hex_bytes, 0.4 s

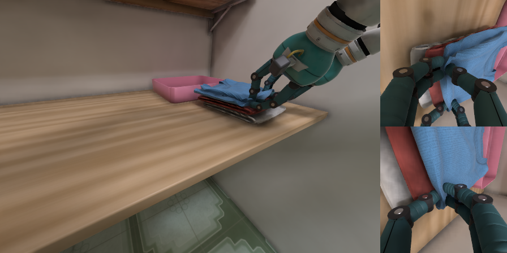R 251 89 409, -48 63 61, -35 -77 53, 3, tips 0 -13 147, 12 6 147, -12 7 149. L 167 92 320, -23 79 57, -46 -60 65, 0, tips 0 10 147, 12 -7 147, -12 -6 148. Base. Head 2 28. Camera 952, 0 47 88, 100 0 0

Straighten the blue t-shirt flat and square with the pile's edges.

7FB7BF7CA800800800FFF8008008008008008008008008007F87D87E4800800800FFF800800800800800800800800800800800800800800
